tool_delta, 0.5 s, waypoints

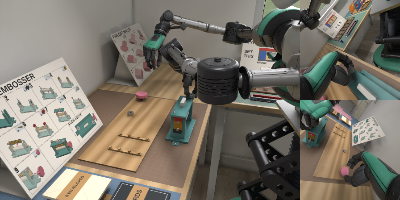R 28 382 1203, 0 100 -1, -58 -1 -81, 28, tips 15 25 124, 23 69 126, 6 68 126, -10 40 66, -21 39 60. L 164 432 981, 0 100 0, -76 1 -65, 17, tips 16 -30 124, 24 -63 125, 6 -63 125, -10 -42 56, -21 -42 51. Base. Camera 1295, 0 42 91, 100 -1 0

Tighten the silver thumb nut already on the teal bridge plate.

R500500499500500500499t499499500i500500500m500500500r500500499l500500500 L501499499500501618485t500481494i498508497m499509496r500500500l501501500
